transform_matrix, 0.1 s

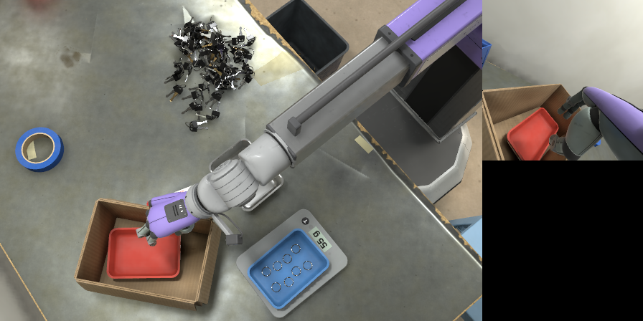R 919 -18 199, 19 -7 -98, 92 -34 21, 39, tips 15 21 122, 24 75 123, 7 75 123, -9 32 78, -18 32 70. Camera 913 213 1196, -20 -25 -95, -80 60 1
matrix: 0.348 0.917 0.194 0.919 0.937 -0.341 -0.072 -0.018 0.000 0.207 -0.978 0.199; gripper: 0.039; thumb: 0.015 0.021 0.122; index: 0.024 0.075 0.123; middle: 0.007 0.075 0.123; ring: -0.009 0.032 0.078; little: -0.018 0.032 0.070

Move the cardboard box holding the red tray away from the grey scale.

matrix: 0.137 0.969 0.208 0.916 0.991 -0.135 -0.022 -0.032 0.007 0.209 -0.978 0.202; gripper: 0.040; thumb: 0.015 0.020 0.122; ring: -0.009 0.031 0.078; little: -0.018 0.032 0.071
